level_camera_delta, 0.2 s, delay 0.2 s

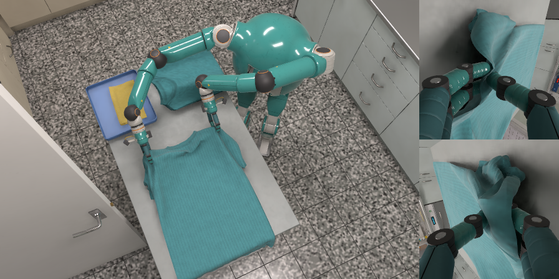R -286 1689 640, 28 66 -70, -25 75 61, 0, tips 0 -5 146, 12 5 147, -12 4 147. L 23 1689 795, 28 66 -70, 25 -75 -61, 0, tips 0 4 142, 12 -7 145, -12 -8 145. Base. Camera 1794, -1 92 40, 100 1 0

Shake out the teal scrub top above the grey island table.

R500508506501500501500t500524486i500480489m500481491 L496508503502500501500t500485492i500515493m500515494
